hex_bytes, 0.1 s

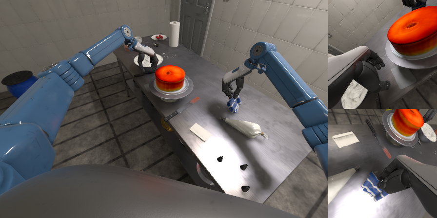R 429 552 600, 29 94 -18, -87 34 36, 0, tips 21 56 177, 31 74 179, 6 73 178, -18 70 172, -39 73 155. L -114 520 862, 0 100 0, -91 0 -40, 60, tips 21 -26 177, 30 -107 178, 6 -107 178, -18 -108 172, -39 -110 155. Camera 652, 0 75 66, 100 0 0

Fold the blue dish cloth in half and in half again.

7E08C880B800800800FFF8008008008008008008008008008008008008008008008008018008008008008FB800800800800800800800800800800800800800800800
